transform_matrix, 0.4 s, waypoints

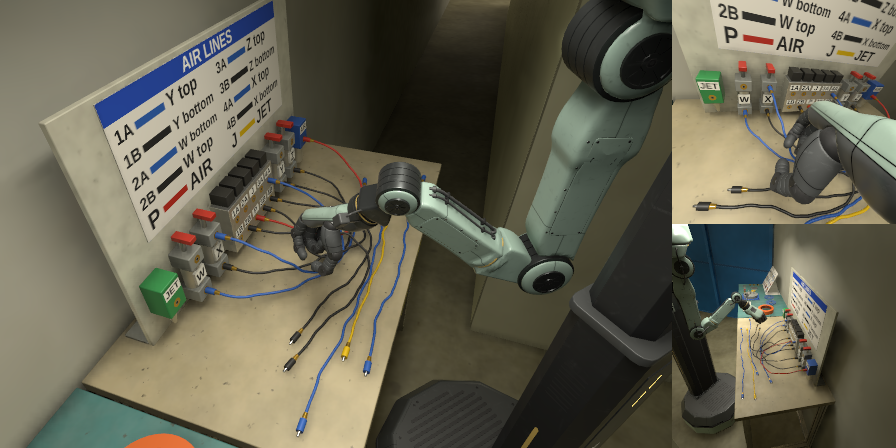R 300 369 140, -9 38 -92, 99 16 -3, 10, tips 22 35 129, 23 77 131, 8 52 89, -13 48 80. Base. Camera -246 604 762, 66 -36 -66, -48 -88 0
matrix: -0.137 0.987 -0.085 0.300 0.912 0.159 0.378 0.369 0.386 -0.026 -0.922 0.140; gripper: 0.010; thumb: 0.022 0.035 0.129; index: 0.023 0.077 0.131; middle: 0.008 0.052 0.089; ring: -0.013 0.048 0.080
base: 0.000 0.000 0.000

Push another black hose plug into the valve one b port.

matrix: -0.331 0.928 -0.169 0.272 0.861 0.370 0.348 0.381 0.385 -0.030 -0.922 0.091; gripper: 0.011; ring: -0.014 0.048 0.079
